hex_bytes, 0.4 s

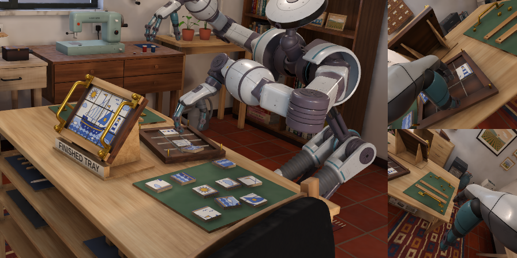R -103 399 2404, 0 100 0, -84 0 -55, 119, tips 21 -14 152, 30 130 154, 6 130 155. L 34 632 1873, 1 100 -2, 90 0 44, 61, tips 21 -17 153, 30 -99 155, 5 -99 154. Base. Camera 693, 2 32 95, 100 -8 0

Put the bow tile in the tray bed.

8008008008008008000008008008008008008008008008007417B979B7FD82E9966F1800800800800800800800800800800800800
